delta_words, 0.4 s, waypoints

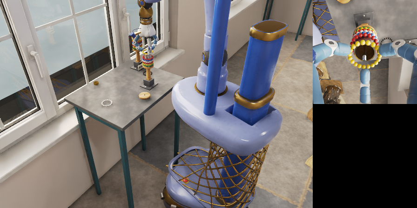R -58 601 1258, 0 100 0, -27 0 96, 49, tips 0 -33 135, 28 16 135, -28 16 135. Base. Camera 1609, -1 60 80, 100 2 0

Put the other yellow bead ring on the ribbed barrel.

R down 6 away 1 close 15t500520489i475487484m523485485 B500500500
